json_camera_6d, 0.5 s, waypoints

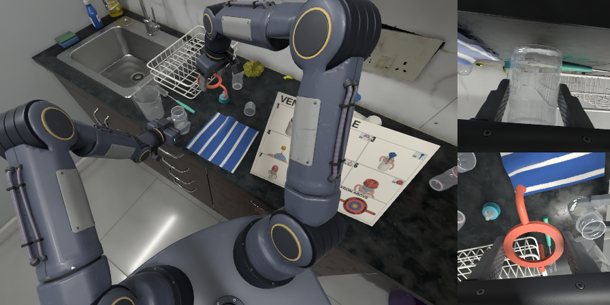R -57 -238 728, -17 35 92, -68 63 -37, 66. L -185 -120 847, 47 -49 73, -86 -44 26, 56. Base. Head -23 59. Camera 716, 0 -51 -86
{"right": {"position": [-0.057, -0.238, 0.728], "rotation": [0.712, 0.690, -0.131, -0.680, 0.631, -0.373], "gripper": 0.066}, "left": {"position": [-0.185, -0.120, 0.847], "rotation": [-0.189, 0.753, 0.630, -0.860, -0.437, 0.263], "gripper": 0.056}, "base": [0.000, 0.000, 0.000], "head": [-0.398, 1.029]}

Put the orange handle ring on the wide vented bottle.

{"right": {"position": [-0.179, -0.189, 0.735], "rotation": [0.745, 0.658, -0.112, -0.641, 0.659, -0.394], "gripper": 0.057}, "left": {"position": [-0.186, -0.118, 0.848], "rotation": [-0.192, 0.755, 0.627, -0.860, -0.437, 0.262], "gripper": 0.046}, "base": [0.000, 0.000, 0.000], "head": [-0.396, 1.028]}
